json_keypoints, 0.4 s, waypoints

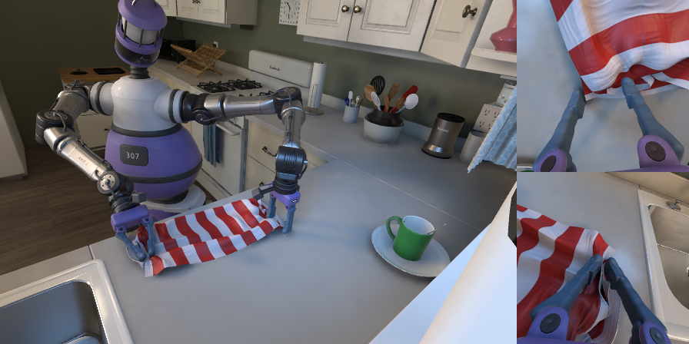R 623 278 933, 59 64 -49, 74 -68 0, 5. L 420 592 932, -4 -3 -100, -71 -71 5, 59. Camera 1100 587 1471, -87 -9 -49, -14 99 7
{"right": {"points": [551.5, 201.4, 991.6, 613.6, 286.7, 933.2, 631.7, 270.1, 933.3]}, "left": {"points": [424.6, 595.9, 1052.1, 392.0, 563.8, 934.3, 447.9, 619.9, 930.3]}}

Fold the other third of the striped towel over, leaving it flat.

{"right": {"points": [551.1, 202.1, 987.3, 612.5, 287.7, 928.3, 631.3, 270.3, 928.4]}, "left": {"points": [419.4, 590.6, 1048.5, 395.4, 567.2, 930.0, 434.5, 606.6, 927.3]}}
